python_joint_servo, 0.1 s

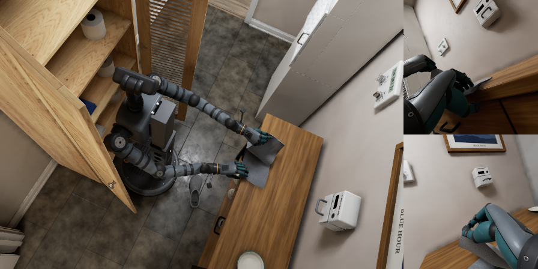R joints -55 20 -147 63 14 -16 1, -625 -214 973, -87 -39 -29, -49 68 55, 0, tips 21 35 126, 18 52 126, 6 45 62, -10 43 56, -22 42 51. L joints -52 2 -122 44 87 -19 -121, -587 -9 805, -81 -19 -55, 48 32 -81, 43, tips 15 -20 124, 21 -77 126, 4 -78 125, -13 -77 122, -27 -76 109. Torso joints 604. Camera -347 549 2402, 4 -39 -92, -91 -39 13
right.servo_j([-0.956, 0.346, -2.561, 1.102, 0.251, -0.282, 0.015])
right.gripper.move(0.000)
right.move_thumb(0.021, 0.035, 0.126)
right.move_index(0.018, 0.052, 0.126)
right.move_middle(0.006, 0.045, 0.062)
right.move_ring(-0.010, 0.043, 0.056)
right.move_little(-0.022, 0.042, 0.051)
left.servo_j([-0.900, 0.043, -2.127, 0.776, 1.510, -0.338, -2.114])
left.gripper.move(0.043)
left.move_thumb(0.015, -0.020, 0.124)
left.move_index(0.021, -0.077, 0.126)
left.move_middle(0.004, -0.078, 0.125)
left.move_ring(-0.013, -0.077, 0.122)
left.move_little(-0.027, -0.076, 0.109)
torso.move(0.604)

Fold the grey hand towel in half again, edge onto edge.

right.servo_j([-0.957, 0.345, -2.561, 1.100, 0.251, -0.282, 0.015])
right.move_thumb(0.017, 0.058, 0.118)
right.move_index(0.019, 0.035, 0.119)
right.move_little(-0.021, 0.042, 0.051)
left.servo_j([-0.876, 0.053, -2.155, 0.823, 1.453, -0.327, -2.022])
left.gripper.move(0.039)
left.move_index(0.021, -0.074, 0.125)
left.move_middle(0.004, -0.075, 0.125)
left.move_ring(-0.013, -0.073, 0.122)
left.move_little(-0.027, -0.074, 0.109)
